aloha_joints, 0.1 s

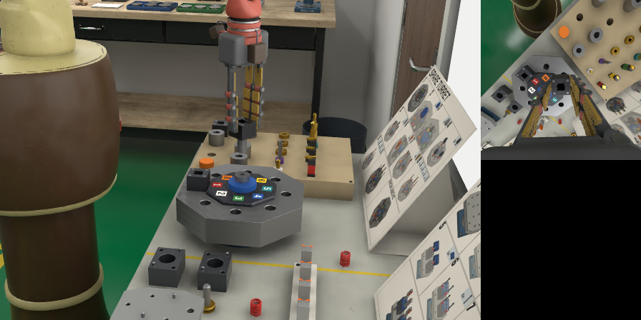R joints 40 13 37 97 2 34 20, 428 -325 156, 1 1 -100, 88 48 1, 39. Torso joints 388. Base. Camera 118 -1421 572, 25 88 -41, 96 -26 2
[0.697, 0.220, 0.646, 1.689, 0.031, 0.585, 0.346, 0.30, 0.388, 0.000, 0.000, 0.000]

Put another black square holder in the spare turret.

[0.806, 0.274, 0.623, 1.620, 0.013, 0.622, -0.010, 0.22, 0.388, 0.000, 0.000, 0.000]
